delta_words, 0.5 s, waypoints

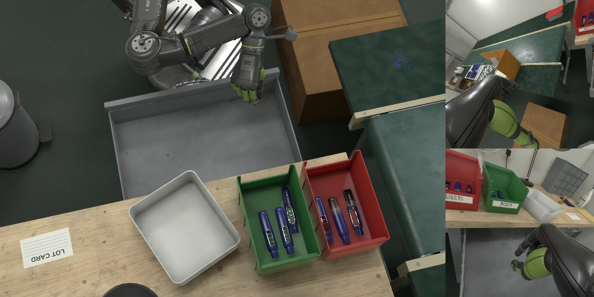R 88 1427 728, 19 95 -25, -40 -16 -90, 1, tips 15 35 124, 16 58 125, 6 44 74, -10 40 66, -21 39 59. L 203 1130 1111, 0 100 0, -85 0 53, 96, tips 15 12 123, 21 -106 124, 4 -106 125, -13 -107 122, -28 -104 102. Camera 1649, 0 93 38, 100 0 0

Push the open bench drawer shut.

R left 17 down 20 away 86 tipaway 6 cw 18 tipleft 2 close 1t500501499i500500500m500500500r500500500l500500500 L right 0 tipaway 0
